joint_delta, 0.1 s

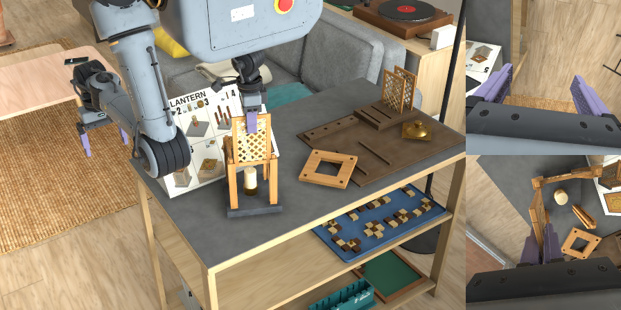R joints 71 9 -129 130 -68 -41 -39, 135 -96 1128, -1 0 -100, 93 -37 -1, 10. L joints -27 -2 6 127 4 -100 -10, 274 280 1131, 0 0 -100, 0 100 0, 94. Torso joints 782. Base. Camera -991 533 1966, 72 -36 -59, -48 -87 -5

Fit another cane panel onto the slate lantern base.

R495502496492508495489497 B500500500
